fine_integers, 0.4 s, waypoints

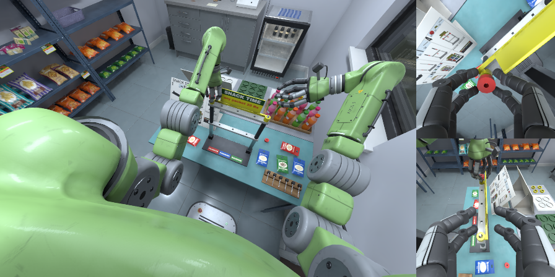R 621 -68 520, 2 82 -57, 100 -2 0, 30, tips 19 -23 146, 18 23 147, -18 23 147, -18 -23 147. L 607 228 417, 0 0 -100, -71 -71 0, 24, tips 18 20 146, 18 -20 147, -18 -20 146, -18 20 146. Base. Camera 98 27 917, 47 21 -86, 40 -92 0
62131,-6843,52023,-16565,-16359,-8679,3015,1864,-2293,14636,1842,2322,14664,-1842,2321,14679,-1842,-2259,14654,60737,22765,41710,28967,-12026,7,2380,1841,1988,14643,1842,-1992,14660,-1842,-1965,14626,-1842,2008,14641,0,0,0

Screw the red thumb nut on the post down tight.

62108,-6842,52027,-16567,-16354,-8685,3049,1866,-2302,14635,1842,2344,14602,-1842,2310,14684,-1842,-2269,14594,60727,22744,41727,28955,-12062,17,819,1841,1128,14645,1842,-1153,14664,-1842,-1299,14628,-1842,1188,14648,-12,13,3
